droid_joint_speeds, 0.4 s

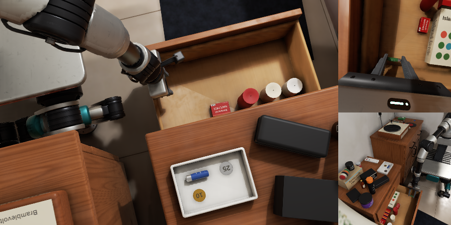R joints 29 110 7 59 27 -1 122, 477 -174 186, 23 -1 -97, -1 -100 1, 49. Torso joints 11. Camera 412 -449 1376, 4 15 -99, 97 -25 0

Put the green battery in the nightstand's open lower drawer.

[-0.10, 0.25, -0.12, -0.42, 0.07, 0.20, 0.05, 0.69, 0.000]
